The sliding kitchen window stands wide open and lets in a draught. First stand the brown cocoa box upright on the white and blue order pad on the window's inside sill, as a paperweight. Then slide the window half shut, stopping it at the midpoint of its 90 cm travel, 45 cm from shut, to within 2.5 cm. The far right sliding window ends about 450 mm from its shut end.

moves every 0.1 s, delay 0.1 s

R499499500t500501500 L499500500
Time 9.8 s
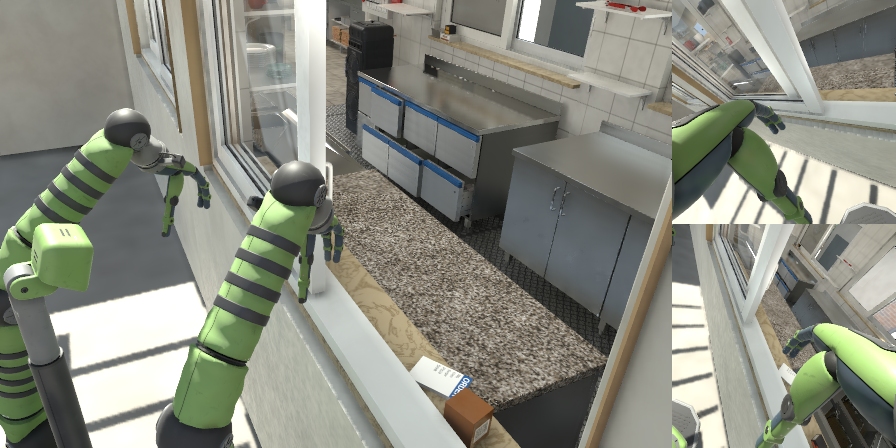C529 R493640458500600500535500594118t515472641i523610644m506610644e452657386 L421640511500600500465500406118t515527641i523390644m506390644e353653455

R505505501500501500500t500506502i500494500m500494500
R516513501501503500500t500509502i500488500m500488500
R529523502502506500500t500508501i500494500m500496500
R540531502502508500500t500512502i500497501m500499500
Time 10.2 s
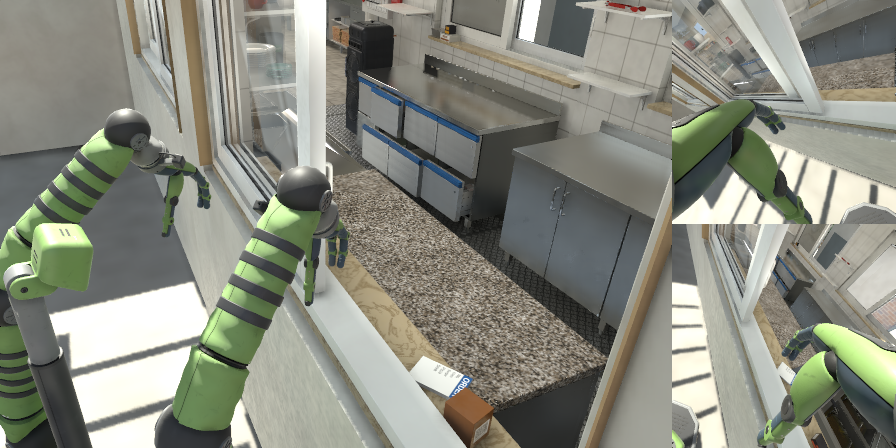C529 R498645458500600501538499592105t515481643i523601644m506602644e451658384 L421641511500600500465500407118t515527641i523390644m506390644e353653455

R546537502502510500500t500501500i500498500m500497500
R549539502502510500500t500506501i500494500m500496500
R550540503503510499500t500513502i499488500m500493500
R550540503503510499500t500499500i500499500m500499500
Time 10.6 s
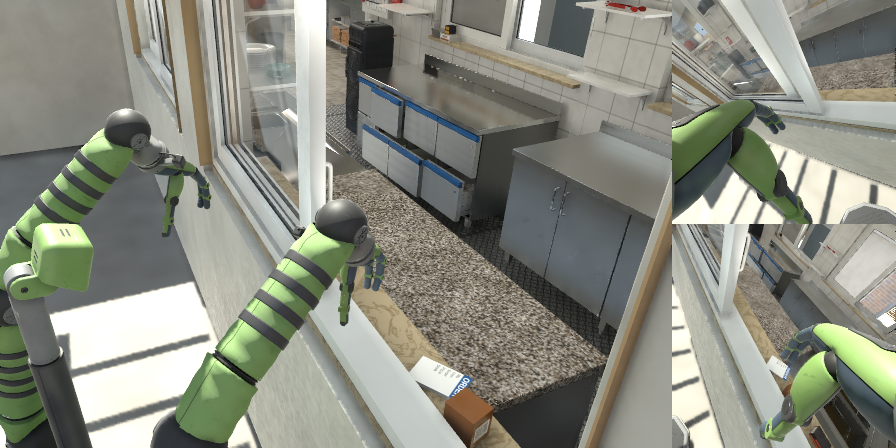C529 R516659459499600504550497587091t515491645i523594644m506598644e451659382 L421640511500600500465500407118t515527641i523390644m506390644e353653455

R550540503503510499500t500493498i500504500
R550539503503510500500
R550539503502510500500
R549539503502510499500
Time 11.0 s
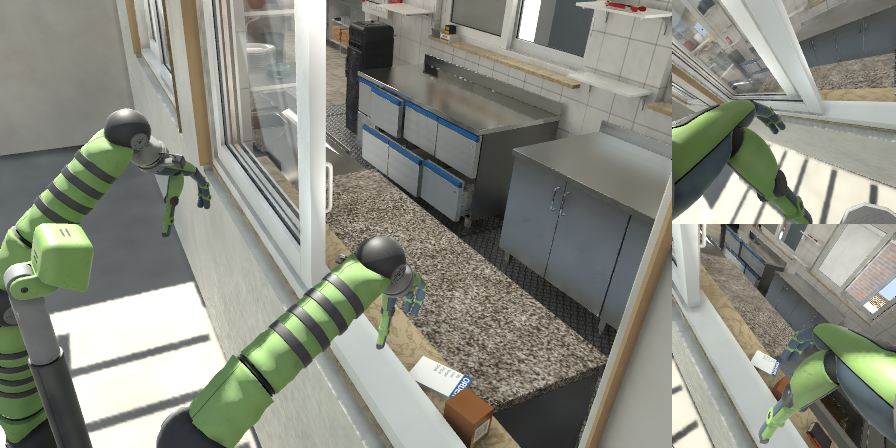C529 R535673461500600507560494580100t515483643i523598644m506599644e454659383 L421640511500600500465500407118t515527641i523390644m506390644e353653455

R549540503502510499500
R549540503503511499500t500502501
R549540503503510499500
R548541503503510499500t500499498
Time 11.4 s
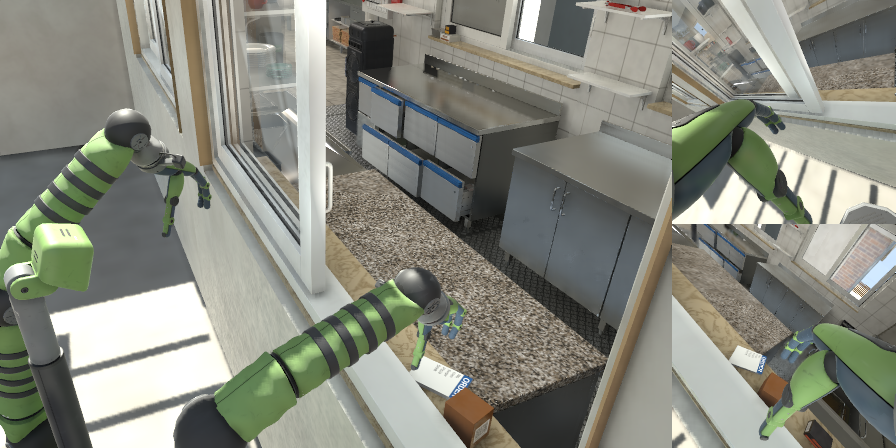C529 R554688462501599510570492571097t515487645i523598644m506599644e459657387 L421640511500600500465500407118t515527641i523390644m506390644e353653455

R545544504502509499500
R541547506502508499500
R534550508501506500500
R528552509501504500500t500499500
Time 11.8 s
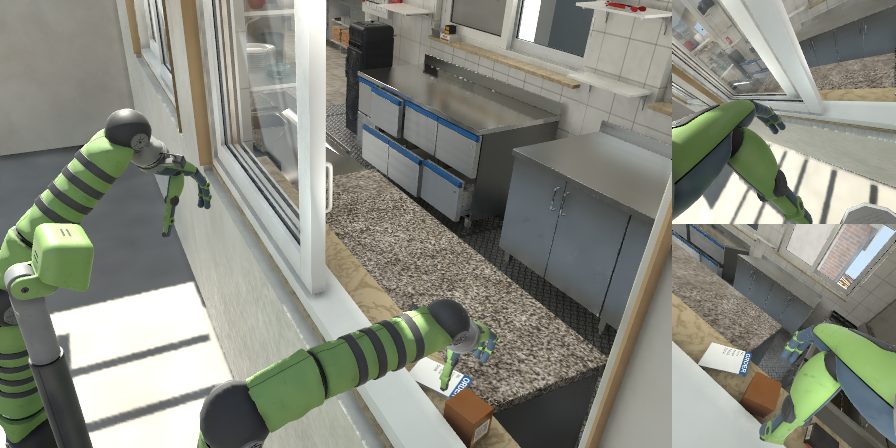C529 R570706463502599513577490563099t515484643i523598644m506599644e467657394 L421641511500600500465500407118t515527641i523390644m506390644e353653455

R520548508
R513539507
R506524504500501499500
R501511503
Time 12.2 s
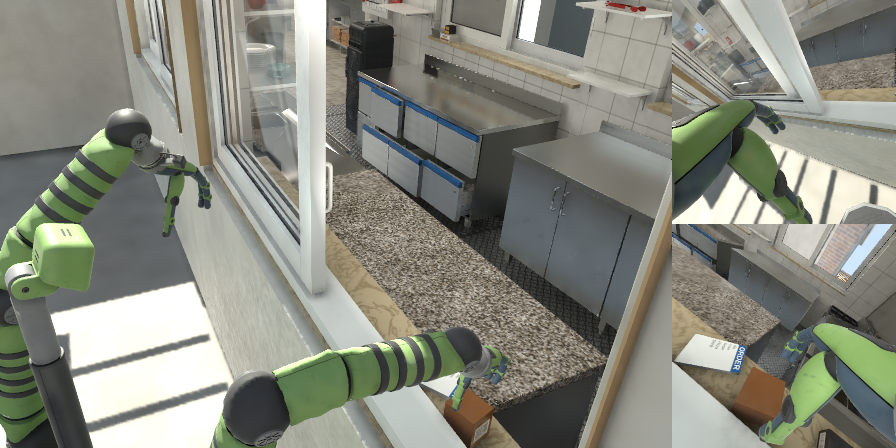C529 R576721466502599513578490562100t515483643i523598644m506599644e473657398 L421641511500600500465500407118t515527641i523390644m506390644e353653455

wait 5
L498499500
R498498500
hold
hold
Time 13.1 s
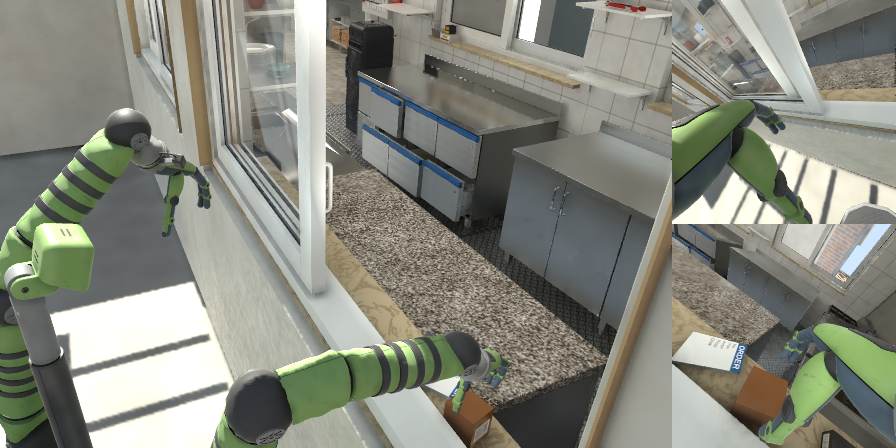C529 R576722467502599513578490561100t515483643i523598644m506599644e473657398 L421640511500600500465500407118t515527641i523390644m506390644e353653455

hold
R496508502t500502500i500498500m500498500
R494517504t500504501
R493526504500499500500t500502500i500499500
R495528503t500504501i500498500m500498500
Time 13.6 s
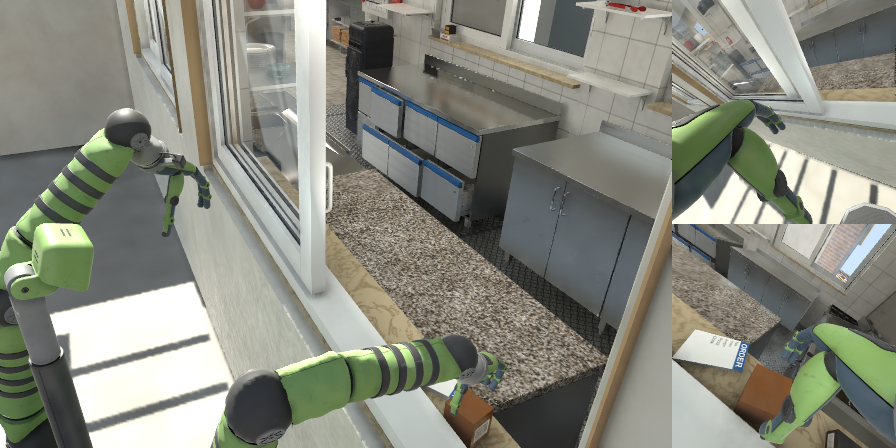C529 R575727468502599513578490562096t515486643i523597644m506597644e473657398 L421640511500600500465500407118t515527641i523390644m506390644e353653455

R496527502t500513502i500491500m500495500
R497523502t500499502i500496500
R497515501t500502500i500494500m500491500
Rt500504499i500491500m500488500
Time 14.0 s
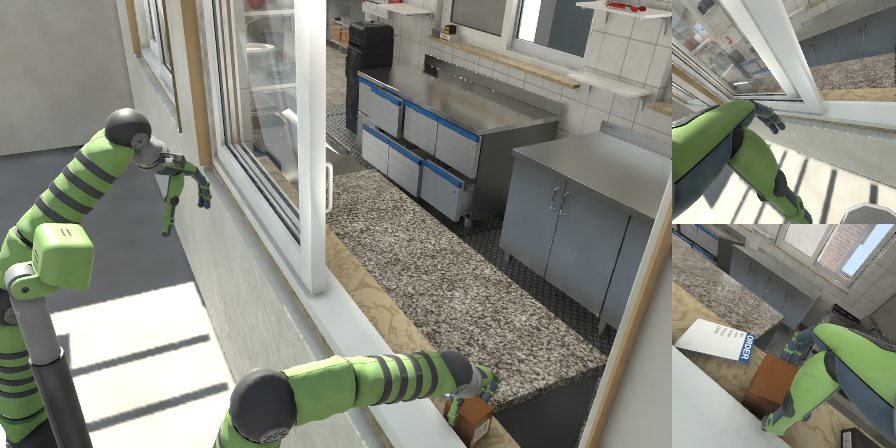C529 R574736468502599513578490562088t515488646i523590644m506591644e475657399 L421640511500600500465500407118t515527641i523390644m506390644e353653455

Rt500510499i500489500m500488500
Rt500501499i500500499m500502500
Rt500509504i500493499m500496499
Rt500521506i499485498m500491498
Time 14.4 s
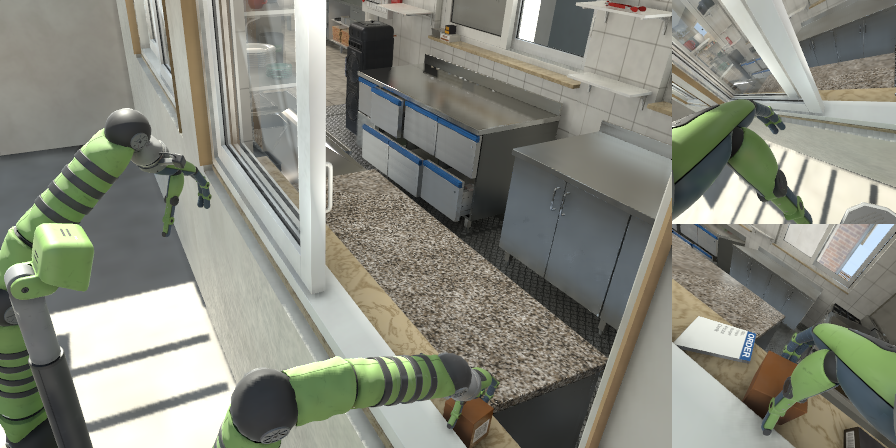C529 R574736468502599513578490562082t515491644i523587644m506587644e475657399 L421640511500600500465500407118t515527641i523390644m506390644e353653455

Rt501531505i499478496m500487497
R499497500t501527504m500487497
R498488501t501525503i498478496m500486497
R498476503
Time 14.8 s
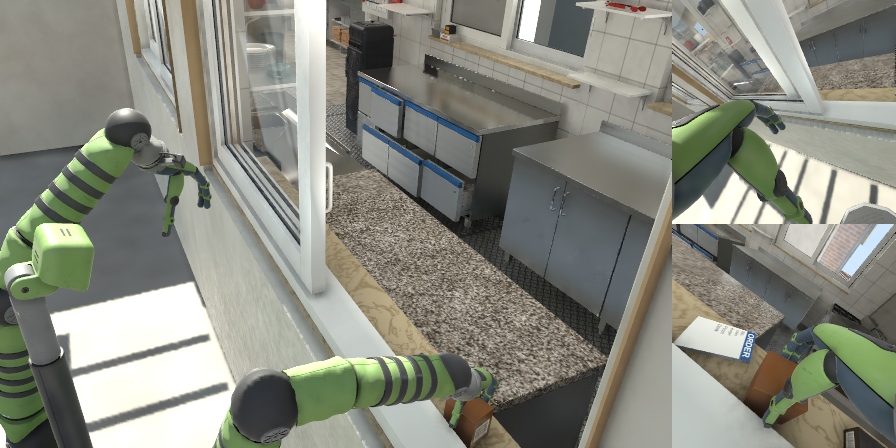C529 R574735468502599513578490562074t515497647i523586644m506586644e475657399 L421640511500600500465500407118t515527641i523390644m506390644e353653455

R496466510500498500500
R494464520500496500500
R491474536500492500500
R489487548500489500500
